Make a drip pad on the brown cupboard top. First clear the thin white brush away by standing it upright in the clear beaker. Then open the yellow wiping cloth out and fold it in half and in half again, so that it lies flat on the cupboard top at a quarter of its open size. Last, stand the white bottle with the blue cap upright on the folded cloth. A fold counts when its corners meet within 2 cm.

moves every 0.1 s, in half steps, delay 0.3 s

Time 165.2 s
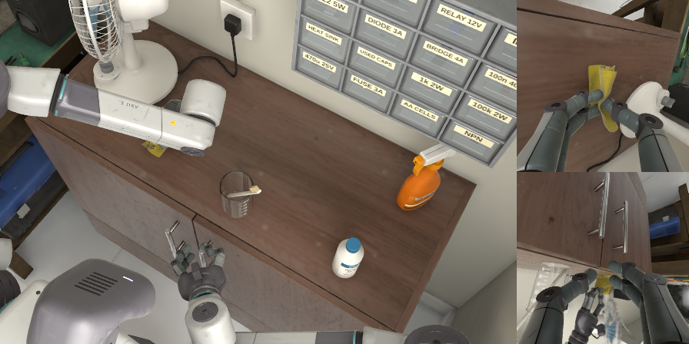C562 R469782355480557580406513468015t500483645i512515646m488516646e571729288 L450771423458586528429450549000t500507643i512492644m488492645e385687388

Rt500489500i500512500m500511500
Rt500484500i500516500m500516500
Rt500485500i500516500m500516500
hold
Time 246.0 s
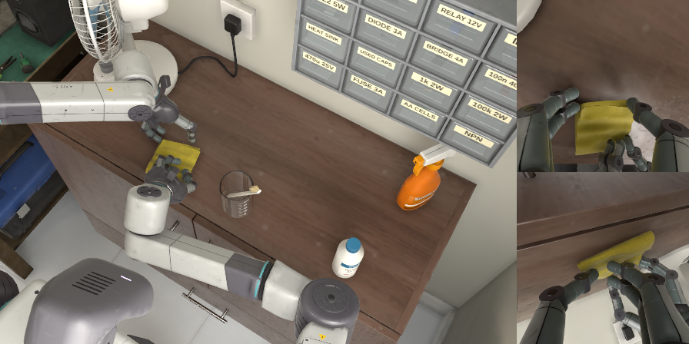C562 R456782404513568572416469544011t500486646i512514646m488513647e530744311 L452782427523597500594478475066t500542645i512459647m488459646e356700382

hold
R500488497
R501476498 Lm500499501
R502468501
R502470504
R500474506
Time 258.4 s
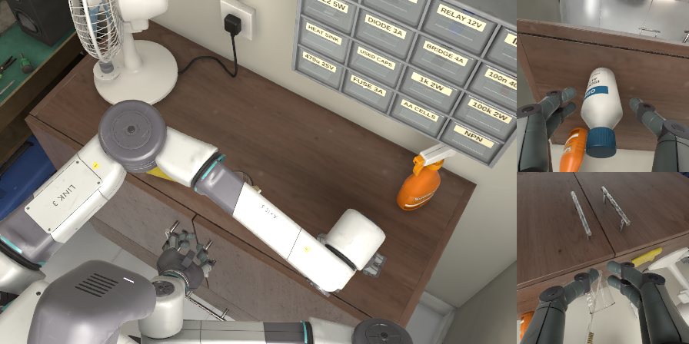C562 R468774356513568572416468545011t500486646i512514646m488513647e552750296 L546768349511597523411499545072t500545645i512457647m488456647e451692369

Lt500495500i500505500m500505500
Lt500495500i500505500m500505500
Lt500495500i500505500m500505500
Lt500495500i500505500m500505500
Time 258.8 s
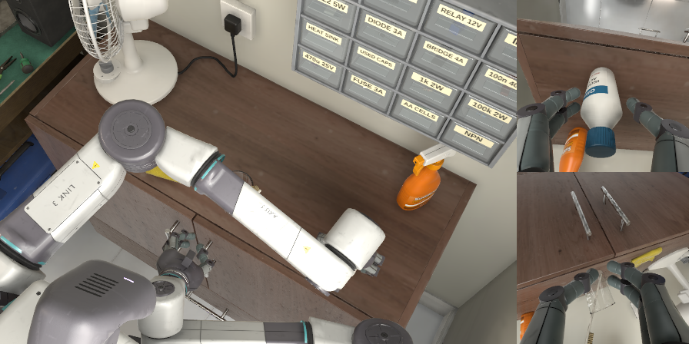C562 R468774356513568572416468545011t500486646i512514646m488513647e552750296 L546768349511597523411499545062t500540645i512462647m488461647e451692369

Lt500495500i500505500m500505500
Lt500495500i500505500m500505500
Lt500495500i500505500m500500499
Lt500499500i500501500m500501500
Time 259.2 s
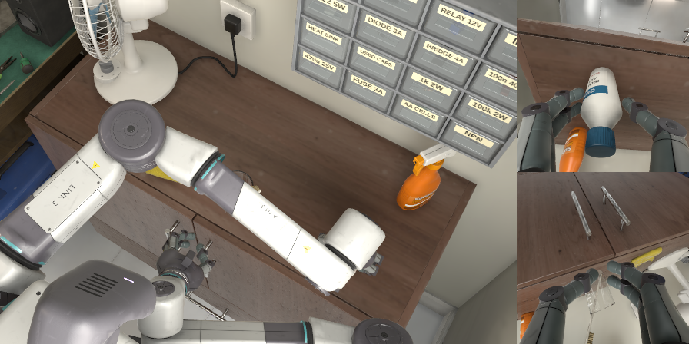C562 R468774356513568572416468545011t500486646i512514646m488513647e552750296 L546768349511597523411499545050t500535645i512468647m488467647e451692369

Lt500494499i500505499m500506499
Lt500487497i500510498m500512498
Lt500483495i500513496m500514497
hold
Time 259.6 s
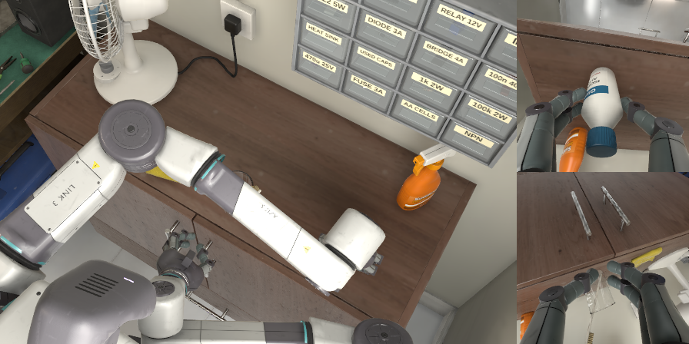C562 R468774356513568572416468545011t500486646i512514646m488513647e552750296 L546768349511597523411499545047t500532646i512470647m488468647e451692369

Lt500483495i500514497m500514497
hold
hold
L493472508
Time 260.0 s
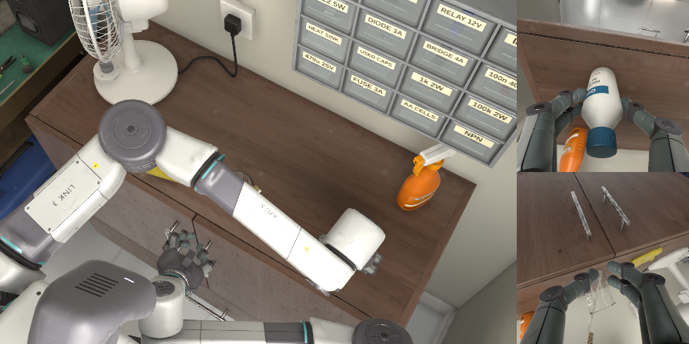C562 R468774356513568572416468545011t500486646i512514646m488513647e552750296 L546768349511597523411499545043t500531645i512471646m488469647e451692369

L487452524e481478510
L475454556e465478522
L463470582e451490535
L456482599e440498541
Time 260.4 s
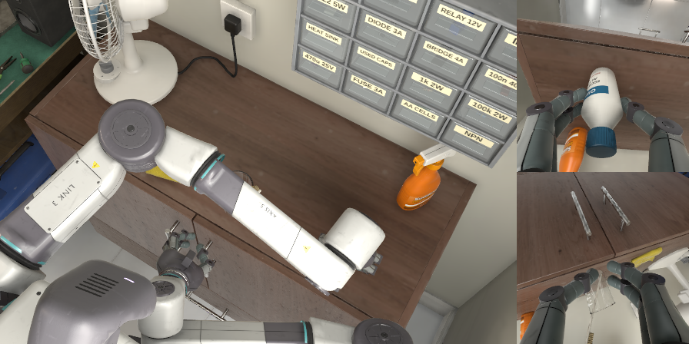C562 R468774356513568572416468545011t500486646i512514646m488513647e552749296 L545764350511597523411500545043t500531645i512471647m488470647e449690370

L455484604e442496537
L452486601
L446486596
L437488588
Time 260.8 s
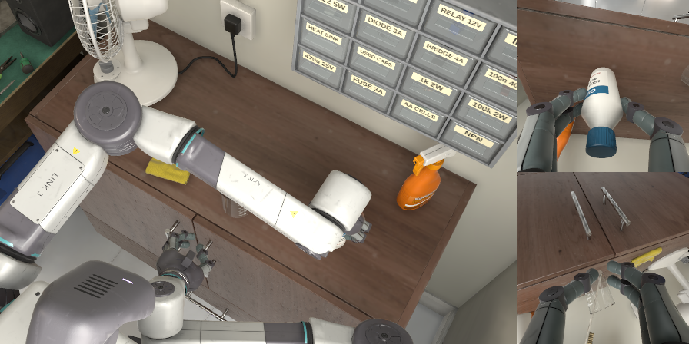C562 R468775356513568572416468545011t500486646i512514646m488513647e552749295 L538759368511597523411500545043t500531645i512471647m488470647e437688378

L429490581e428498528
L419494575e422498525
L411494571e417500523
L407494565e412504519
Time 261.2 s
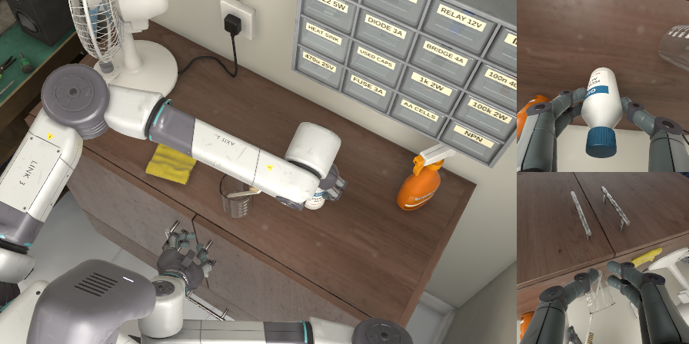C562 R468774356513568572416468545011t500486646i512514646m488513647e552749296 L526757388511597523411500545043t500531645i512471647m488470647e422688385

L406496559e413508515
L403496551e410506509
L398500541e407508504
L393498529e402508497
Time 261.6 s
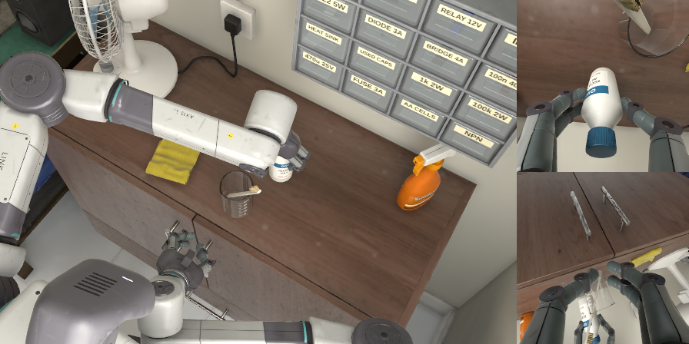C562 R468774356513568572416468545011t500486646i512514646m488513647e552749295 L508757403512597523411500545043t500531645i512471647m488470647e402688389

L391498519e397510490
L389500509e400516484
L391502506e402520478
L393500505e403516471
